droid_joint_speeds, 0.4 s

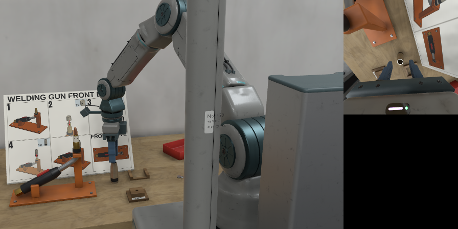R joints -10 47 17 89 -17 46 -41, 592 212 894, 0 1 -100, 97 -25 0, 46. Torso joints 555. Base. Camera -571 330 1373, 93 -25 -28, -26 -97 1

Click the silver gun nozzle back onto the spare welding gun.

[-0.03, 0.14, -0.04, 0.01, -0.04, -0.15, 0.03, 0.58, 0.000, 0.000, 0.000, 0.000]
